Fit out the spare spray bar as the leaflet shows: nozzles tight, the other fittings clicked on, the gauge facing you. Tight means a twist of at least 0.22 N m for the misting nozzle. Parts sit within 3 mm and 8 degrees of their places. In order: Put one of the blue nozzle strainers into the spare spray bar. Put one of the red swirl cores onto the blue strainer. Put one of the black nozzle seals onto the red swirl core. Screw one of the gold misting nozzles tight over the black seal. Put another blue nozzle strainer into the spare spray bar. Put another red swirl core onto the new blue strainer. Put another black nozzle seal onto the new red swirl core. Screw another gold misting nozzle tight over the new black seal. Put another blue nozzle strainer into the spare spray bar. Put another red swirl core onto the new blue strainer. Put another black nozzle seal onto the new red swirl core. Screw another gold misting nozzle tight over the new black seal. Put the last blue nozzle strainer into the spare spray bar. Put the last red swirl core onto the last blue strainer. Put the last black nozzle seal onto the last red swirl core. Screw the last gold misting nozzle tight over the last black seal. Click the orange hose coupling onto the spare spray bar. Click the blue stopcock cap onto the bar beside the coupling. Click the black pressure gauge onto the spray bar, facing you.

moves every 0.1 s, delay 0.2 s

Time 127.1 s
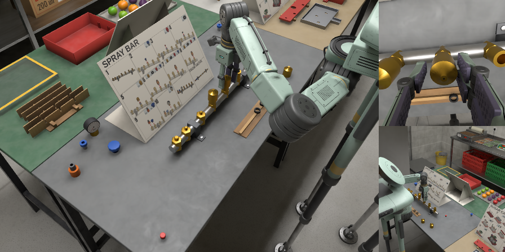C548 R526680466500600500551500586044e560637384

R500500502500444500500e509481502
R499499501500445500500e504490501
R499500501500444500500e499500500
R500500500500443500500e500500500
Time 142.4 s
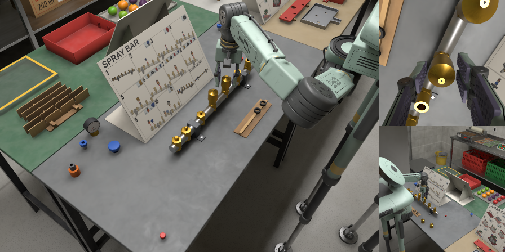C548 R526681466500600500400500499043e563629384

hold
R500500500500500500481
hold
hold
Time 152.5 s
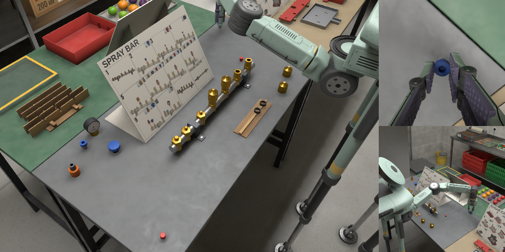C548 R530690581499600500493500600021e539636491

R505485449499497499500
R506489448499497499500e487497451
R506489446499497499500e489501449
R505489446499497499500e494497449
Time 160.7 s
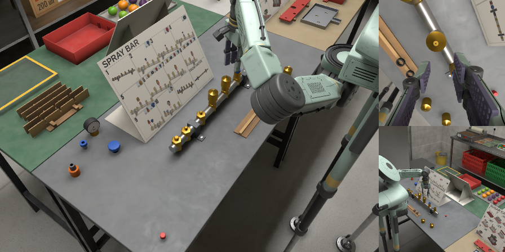C548 R530667469500600500458500591033e541627380

B497541499
B497543499
R500500500 B497543499
B497545499
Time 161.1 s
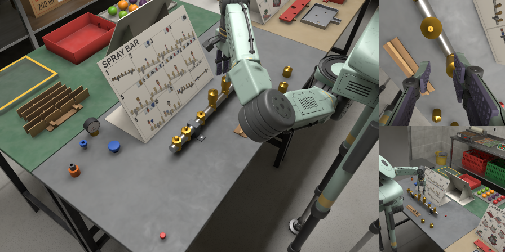C548 R521667454500600500458500591033e532627365

B497544499
R500500500 B497544499
B497544499
B497543499
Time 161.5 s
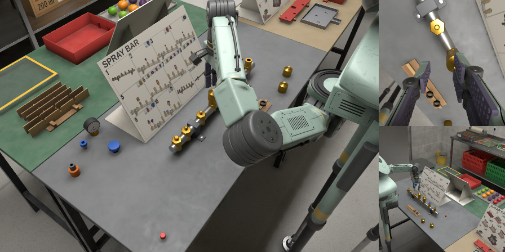C548 R512667438500600500458500591033e522627349

B497542499
B497540499
B498538499
B498535499
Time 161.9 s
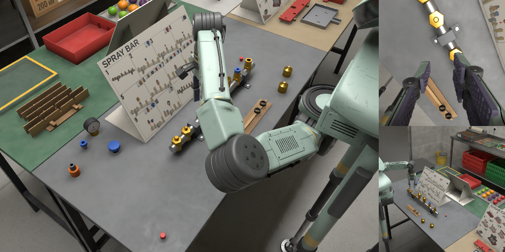C548 R502667423500600500459500591033e513627334

B498532500
B498529500
B498525499
B499521499
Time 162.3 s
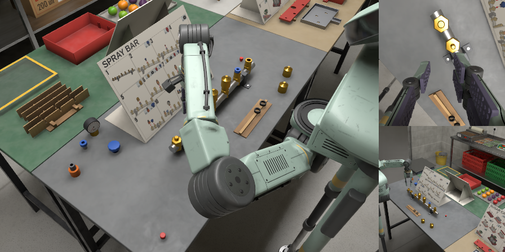C548 R495667411500600500459500591033e505627322

B499517500
B499513500
B499509500
B500505500
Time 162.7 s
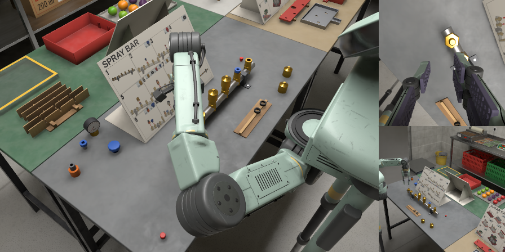C548 R490667404500600500459500591033e501627316

hold
hold
hold
hold
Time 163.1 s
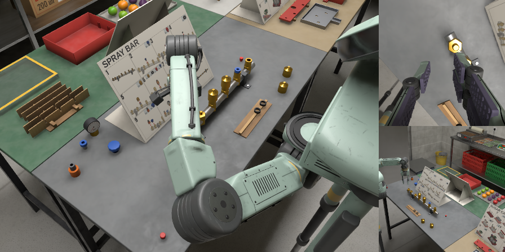C548 R489667402500600500459500591033e500627315

R500500498
R499501490
R497504480
R493511468500499500500e516516474
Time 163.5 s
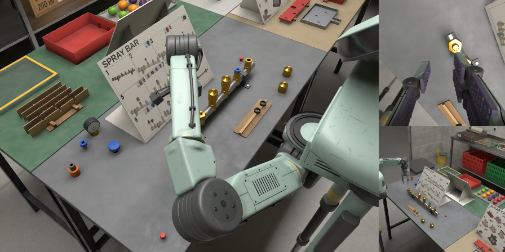C548 R489667401500600500459500591033e501628314

R490516458500498500500e524518467
R489516454500497500500e535508465
R491515454500497500500e538507468
R491515454499496500500e535511472
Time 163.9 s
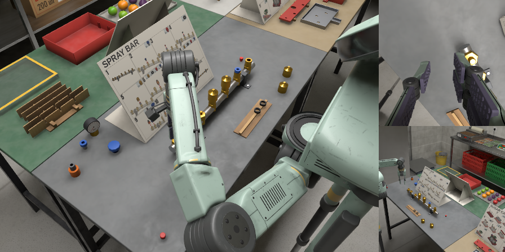C548 R486672387500600501457499590033e512634300

R491516454499496500500e539505475
R491516454500497500500e539504478
R493516455500497500500e533511481
R490517454499497500500e533508484
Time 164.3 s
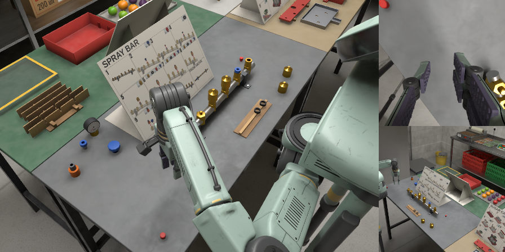C548 R482679367500600500452500588033e528637289

R488519453499497500500e533501488
R489522456499497500500e528507489
R492525462499497501500e521515490
R494524474500498501500e514516493
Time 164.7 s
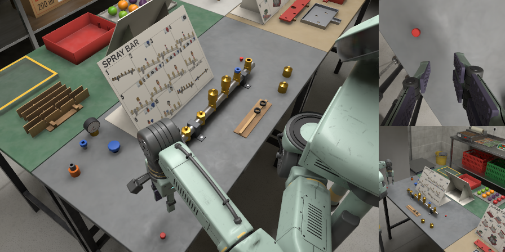C548 R477686347501600500448500586033e541641283

R496520485e507512496
R498512494499499500500
hold
hold
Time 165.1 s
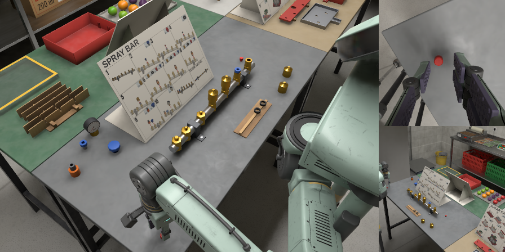C548 R475696337500600501446500584033e545646281

hold
R502504499500500500493
R503509499
R502511500
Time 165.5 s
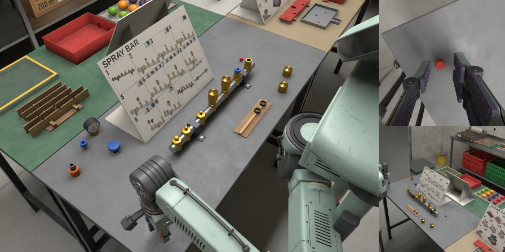C548 R475696337500600500446500584033e545647281

R501509501
R501505500
hold
R500500500
